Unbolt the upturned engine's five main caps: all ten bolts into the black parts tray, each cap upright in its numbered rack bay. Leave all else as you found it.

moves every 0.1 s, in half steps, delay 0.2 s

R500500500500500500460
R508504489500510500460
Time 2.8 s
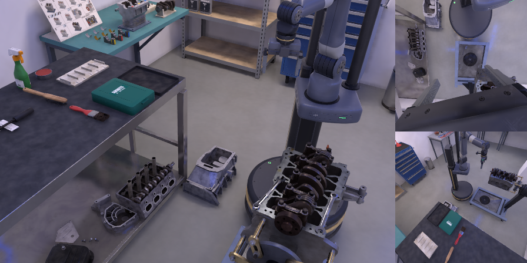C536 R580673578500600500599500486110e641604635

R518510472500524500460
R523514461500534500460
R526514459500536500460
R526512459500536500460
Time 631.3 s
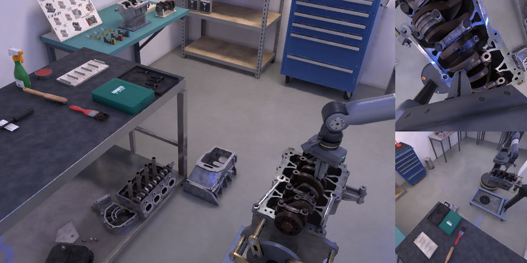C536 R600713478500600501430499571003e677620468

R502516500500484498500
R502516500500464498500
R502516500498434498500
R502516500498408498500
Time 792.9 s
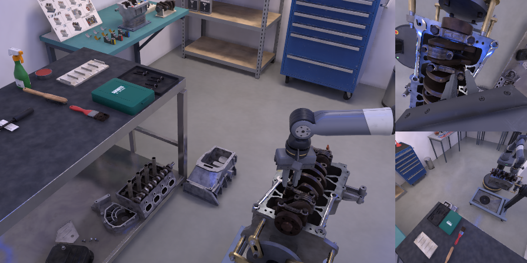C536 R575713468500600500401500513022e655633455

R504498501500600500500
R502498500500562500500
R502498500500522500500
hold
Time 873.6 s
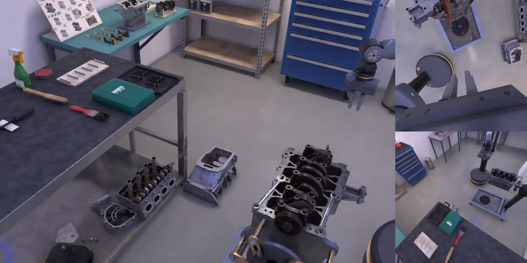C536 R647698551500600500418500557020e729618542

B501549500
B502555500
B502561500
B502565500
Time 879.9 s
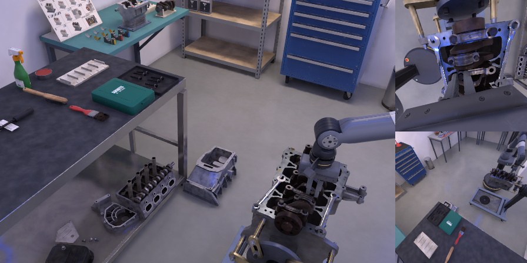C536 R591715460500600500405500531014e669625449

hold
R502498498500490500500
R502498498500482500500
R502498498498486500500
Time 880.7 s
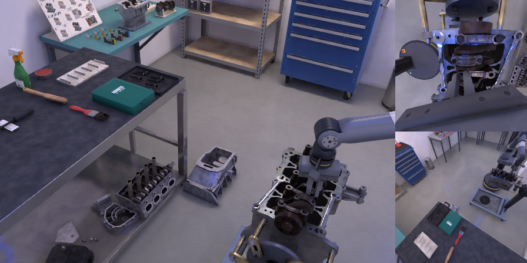C536 R591715460500600500402500520013e669625449

hold
hold
R502496500
R504482501
R504468501500502502489
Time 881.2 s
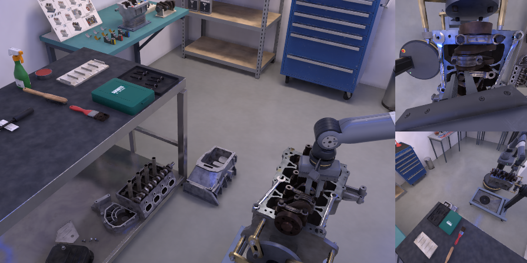C536 R591714460501600500402501520019e669625449

R502474502500516502500
R502490502500534500500
R502500500500564500500
R502500500500590500500
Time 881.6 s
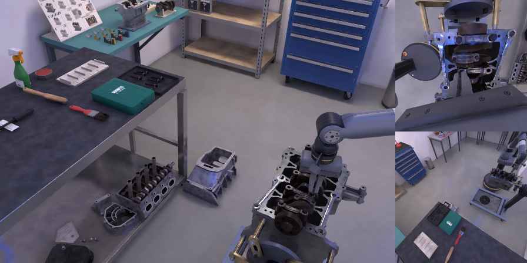C536 R591710460500600500407500538006e670624449

R504498501500600500500
R504498501500602500500
R502498500500602500500
R502500500500596500500
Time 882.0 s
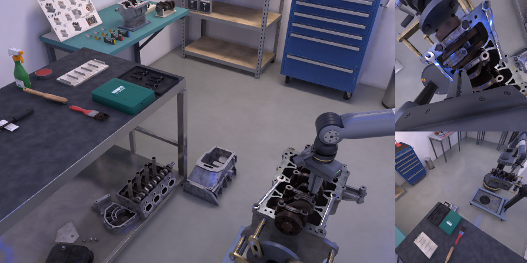C536 R591710460500600500458500591006e670624449

R502506502500560500500
R504514503500522500500
R504518503
R504518501
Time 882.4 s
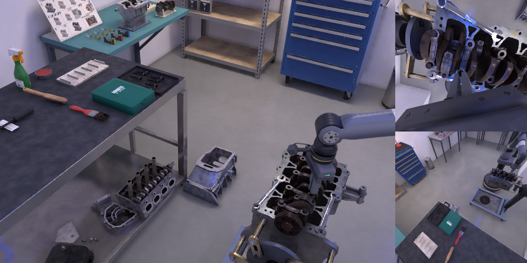C536 R591712460500600500493500600006e669624449

R502514500
hold
hold
R502514500500484500500
R502514500500466500500
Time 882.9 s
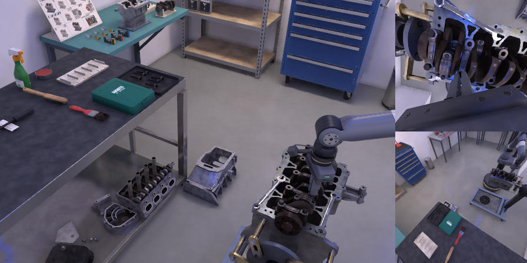C536 R591713460500600500493500600006e669624449

R502514498500446500500
R502514498500432498500
R502514498500424498500
R502514498498428498500
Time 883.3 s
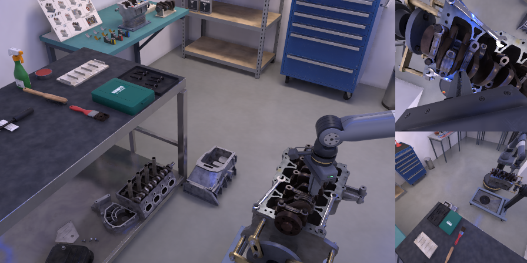C536 R591713460499600500459499591006e670624449

R502514498498454500500
R502514498500482500500
hold
hold
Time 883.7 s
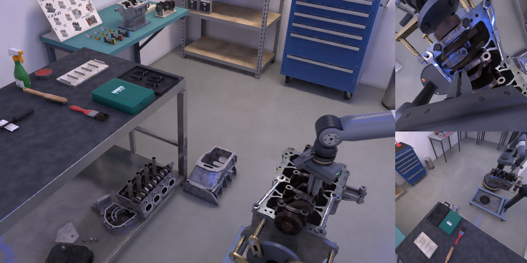C536 R591713460499600500431500572006e670624449

R502514498498484498500
R502514498498464498500
R502516498500434500500
R502516498500408500500
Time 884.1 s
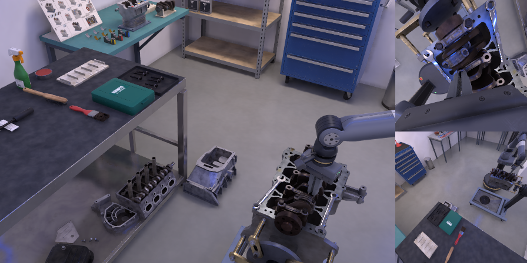C536 R591713460500600500425500567006e669624449

R502516498500396498500
R502516498500394498500
R502516498498396500500
R502516498498396500500
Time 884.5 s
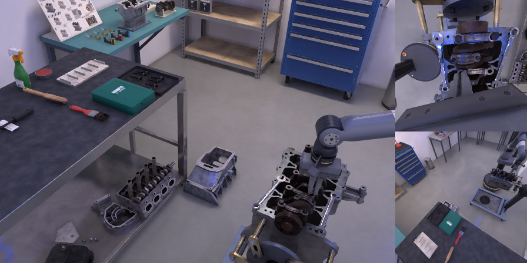C536 R591713460500600501400500506005e669624449

R502516498500394498500
R503516496500394498500
R503516496500392498500
R504516497498396498500
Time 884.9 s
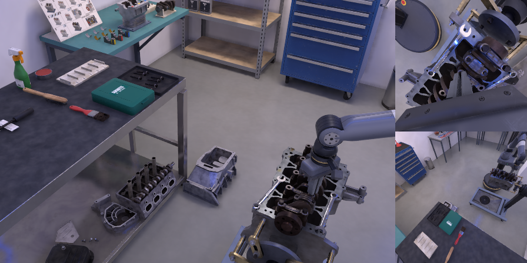C536 R591713460500600501424500435006e669624449

R504516499498394498500
R504516499498394498500
R504516499500396500500
R504514499500396500500
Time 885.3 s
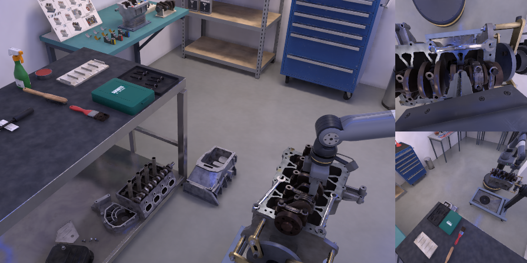C536 R591713460500600500491500400006e669624449

R504514499500394498500
R504514499500394498500
R504514499500394498500
R504516499500394498500
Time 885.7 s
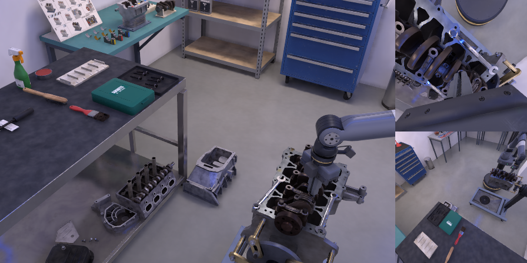C536 R591712460499600500563501422006e670624449

R504516499500394498500
R504516501500394498500
R504516501500394498500
R504516501500396498500
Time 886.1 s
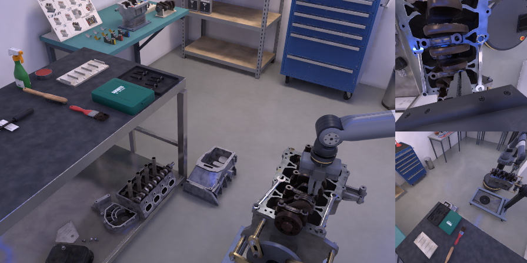C536 R591712460499600500599501489005e669624449

R504516501500394500500
R504516501500394500500
R504516501500396498500
R504514501500402498500
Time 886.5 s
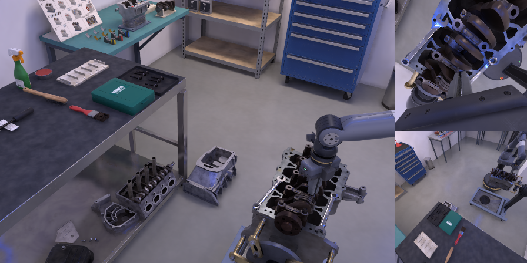C536 R591712460499600500573500569005e670624449

R502514500500436498500
hold
hold
hold
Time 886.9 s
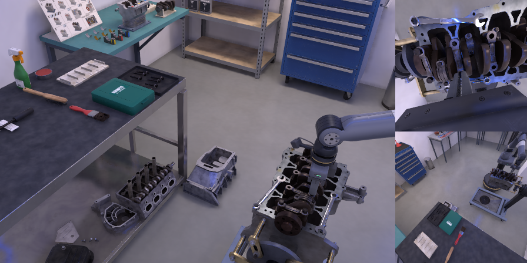C536 R591712460500600501534500594005e669624449

R502502500
R502490500498502500500
R502488498498514500500
R502492500500534500500
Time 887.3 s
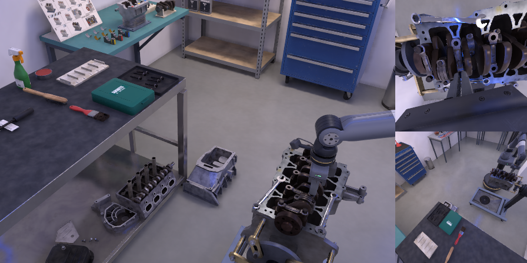C536 R591712460500600500534500594006e670624449

R502498500500566500500
R502500500500594500500
R504500501500606500500
R504500501500608500500
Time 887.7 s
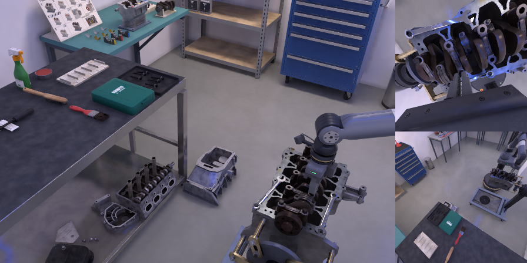C536 R591711460500600500573500569006e670624449

R502498500500608500500
R502498500500608500500
R502498500500610500500
R504498503500610500500
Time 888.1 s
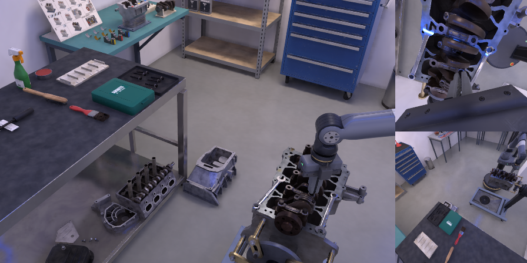C536 R591711459500600500599500484006e670624449

R504498503500608500500
R502500500500610500500
R502500500500610500500
R502500500500612500500
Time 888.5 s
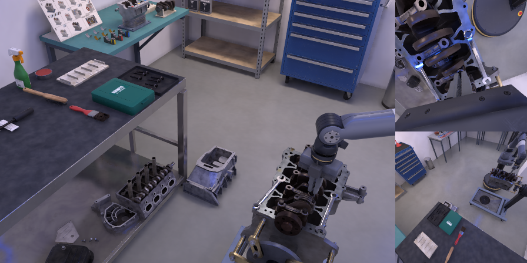C536 R591711460500600500565500424006e670624449

R504498501500610500500
R502498500500608500500
R502498500500608500500
R502500500500610500500
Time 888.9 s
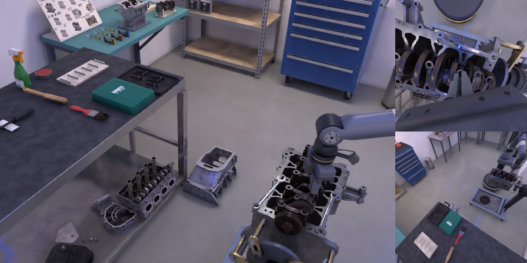C536 R591711460500600500488500401006e670624449

R502498500500612500500
R502498500500610500500
R502498500500608502500
R502500502500608502500
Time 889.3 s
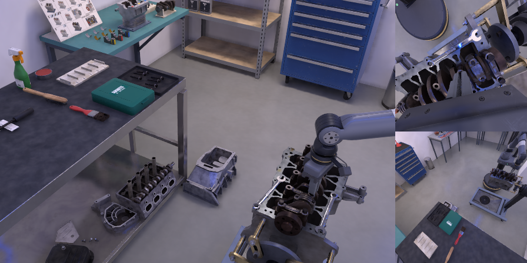C536 R591711459501600500418501442006e670624449

R504500503500610500500
R504500501500610500500
R502498500500608500500
R502498500500610500500
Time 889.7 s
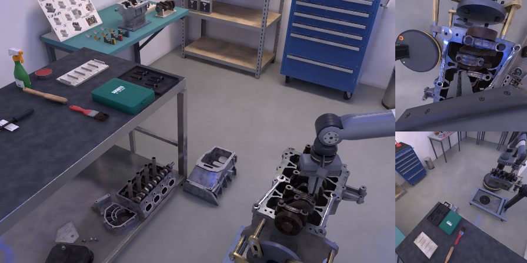C536 R591711460500600500402500519006e670624449

R502498500500610502500
R502498500500610502500
R504498501500608500500
R504500501500602500500
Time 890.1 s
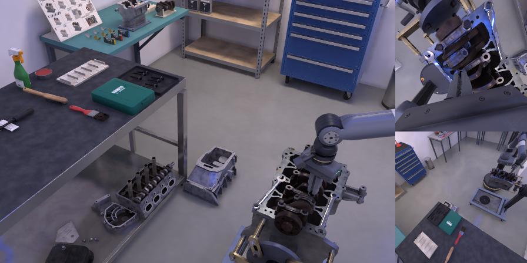C536 R591711460500600500447500585006e670624449

R502502500500562500500
R502506500500522500500
R502512502
R502514502
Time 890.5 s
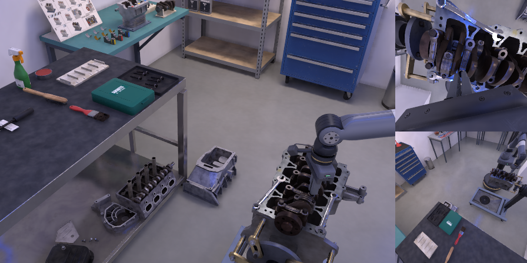C536 R591712460500600500494500600006e670624449

R502514502500500500500
hold
hold
R502514502500484500500
R502514502500464500500
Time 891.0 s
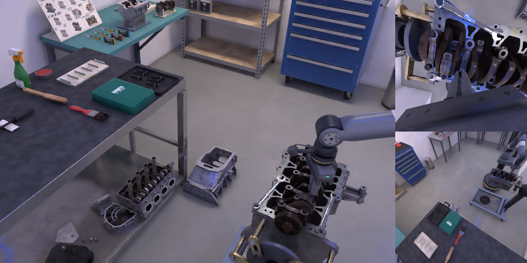C536 R591712460500600500494500600006e669624449

R502514500500432498500
R502514500500404498500
R502514500498390500500
R502514500498388500500
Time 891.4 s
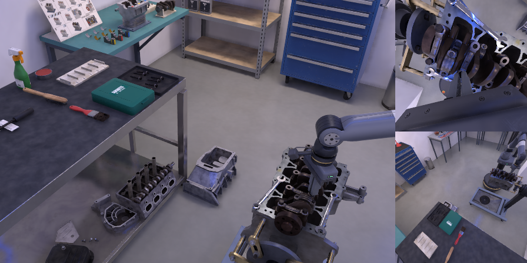C536 R591712460500600501459499591006e669624449

R502514500500388500500
R500514500500388500500
R500514500500386498500
R500514498500388498500
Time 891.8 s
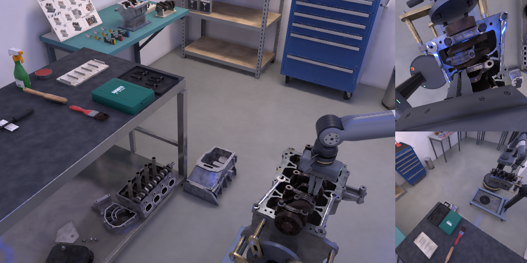C536 R591712460499600500406499533006e670624449

R500514498498388500500
R500514498498388500500
R500514498500388498500
R500514498500388498500
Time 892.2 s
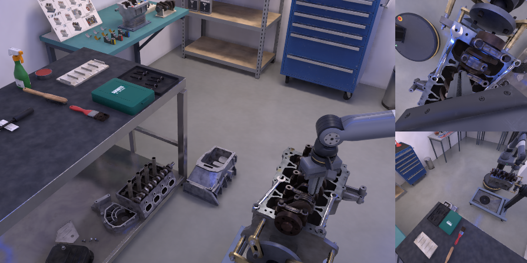C536 R591712460499600500412499453005e670624449

R501514496500388500500
R503514496498388500500
R503514496500388498500
R503514496500388498500
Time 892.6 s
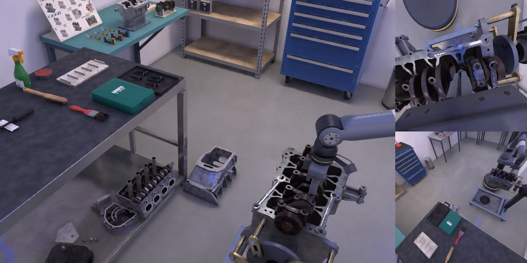C536 R591712460499600500474500403005e670624449

R503514496500388498500
R503514496498390498500
R503514496498386498500
R504514497500386500500
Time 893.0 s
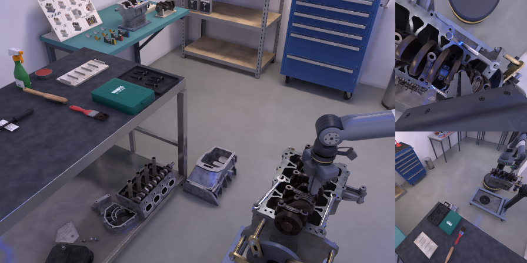C536 R591712460500600501552501415005e669624449

R504514497500386500500
R504514499500390498500
R504514499500388498500
R504514499500388498500
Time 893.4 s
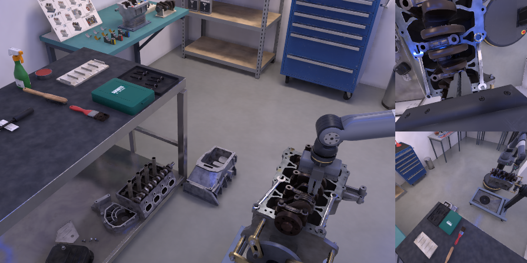C536 R591712460499600500598501481005e670624449

R506514499498388498500
R504514499498390498500
R504516499500388500500
R504516499500396500500
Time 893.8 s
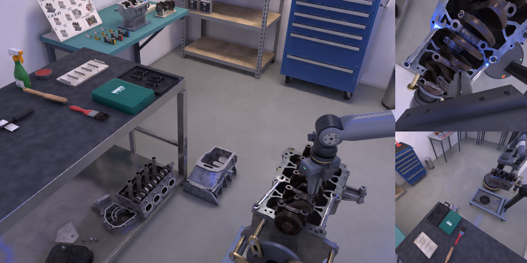C536 R591712460500600500581500559005e669624449

R504516501500434498500
R504516501500474498500
hold
hold
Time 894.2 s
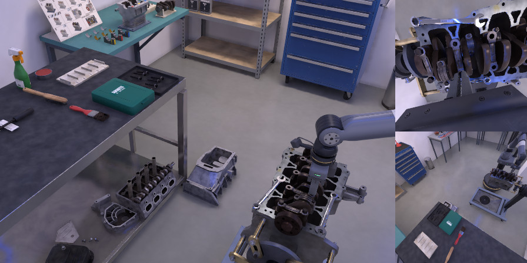C536 R591712460500600501534500594005e670624449

R504502501
R504492501498502500500
R504490501498514500500
R502492502500534500500
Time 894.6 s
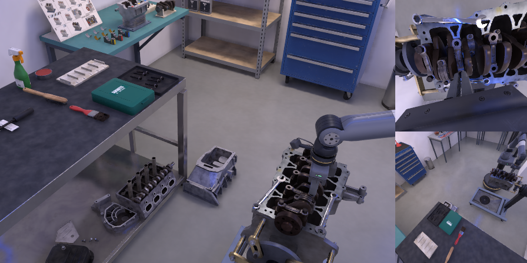C536 R591712460500600500534500594006e670624449

R502498502500566500500
R502500500500592500500
R504498501500606500500
R502498498500610500500
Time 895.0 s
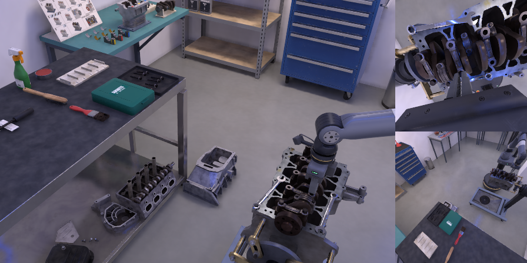C536 R591711460500600500572500569006e670624449

R502498500500612500500
R502500500500610500500
R504500501500610500500
R504498501500610500500
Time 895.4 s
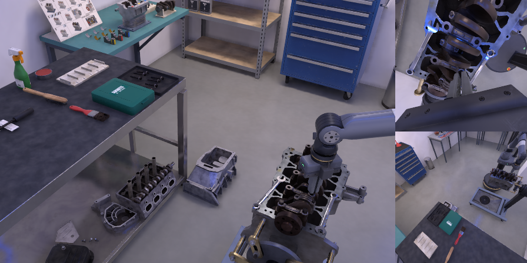C536 R591711460500600500600500505006e670624449

R502498500500610500500
R502498500500610500500
R502500500500610500500
R502498500500610500500
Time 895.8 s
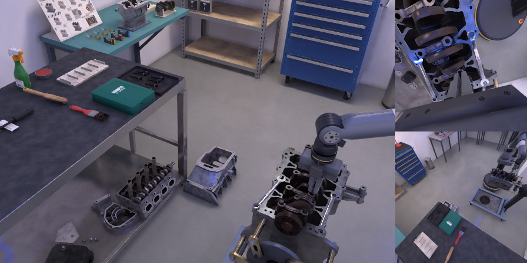C536 R591711460500600500572500430006e670624449

R502498500500610500500
R502498500500610500500
R502500500500610500500
R504500503500608500500
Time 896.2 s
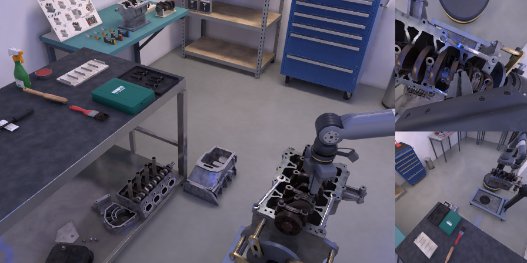C536 R591711459500600500497500400006e670624449

R504498503500610500500
R504498501500610502500
R502498500500608502500
R502498500500610500500
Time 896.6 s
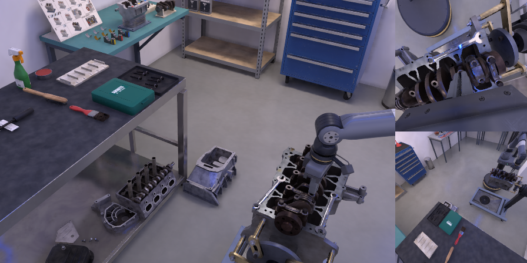C536 R591711460500600500419500441006e670624449

R502498500500610500500
R502500500500610500500
R504498501500610500500
R504498501500610500500
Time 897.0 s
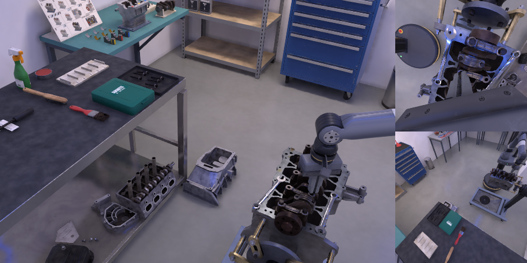C536 R591711460500600500400500509006e670624449

R502498500500610500500
R502498500500610500500
R502498500500610500500
R502500500500600500500
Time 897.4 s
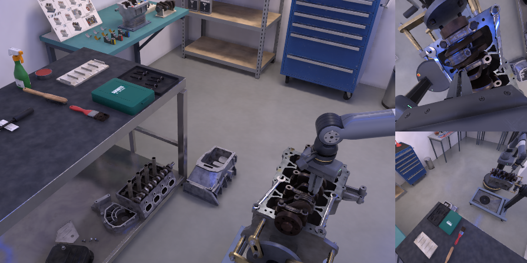C536 R591711460500600500439500579006e670624449

R502504500500564500500
R504508503
R504512503
R504514503
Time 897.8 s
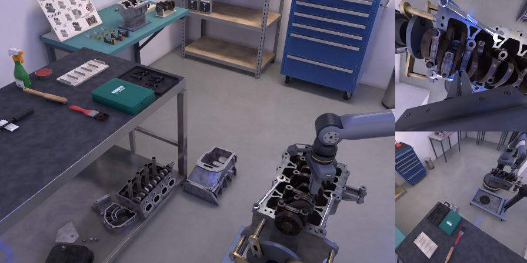C536 R591712459500600500494500600006e670624449

R504516503500500500500
hold
hold
R504516503500484498500
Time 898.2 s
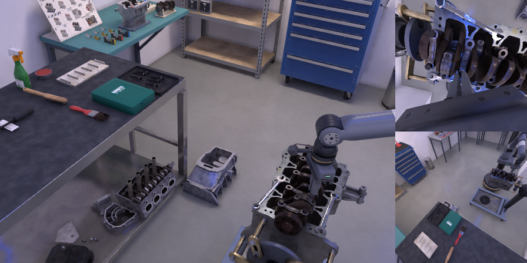C536 R591712460499600500494500600006e670624449

R504516503500464498500
R504516503500432498500
R502516502500404500500
R502516502500390500500
